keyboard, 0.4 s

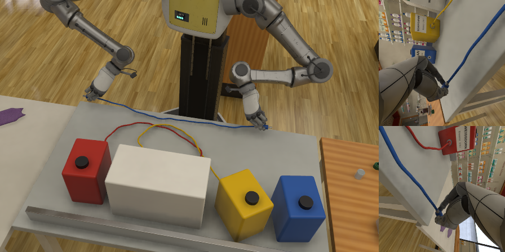R -368 1020 1086, -68 73 12, -20 -3 -98, 7, tips 15 31 134, 19 59 136, 7 48 68, -11 47 60. L 344 1018 954, 67 73 -14, 18 3 98, 3, tips 16 -37 134, 18 -64 135, 7 -49 67, -11 -47 60. Base. Camera 1076, 3 74 68, 100 -5 0

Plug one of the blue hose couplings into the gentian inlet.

R> d3 r6 s2 q2 x6 thumb -2 0 -1 L> r3 s5 e2 x3
